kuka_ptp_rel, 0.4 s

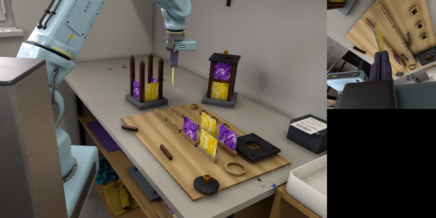R joints 36 33 1 91 -17 64 -56, 509 -314 225, 3 -1 -100, 7 -100 1, 1. Torso joints 593. Base. Camera -494 -298 504, 91 1 -42, 3 -100 3

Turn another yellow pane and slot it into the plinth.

PTP_REL {A1 -8.77, A2 -1.92, A3 -3.74, A4 -3.95, A5 -0.01, A6 5.90, A7 18.37}
GRIP(0.0)
